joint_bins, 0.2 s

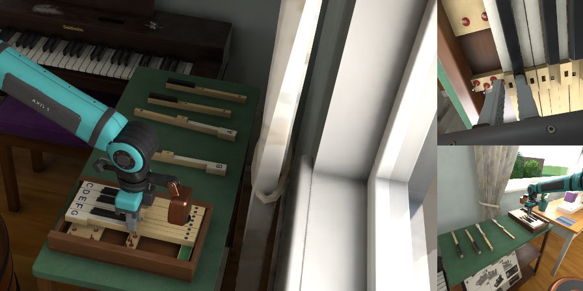R joints 29 9 101 0 70 -7, 646 -324 69, 0 1 -100, 37 93 1, 17. Camera 578 -1299 1137, 18 74 -65, 98 -17 9

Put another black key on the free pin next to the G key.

128 128 127 128 129 128 62
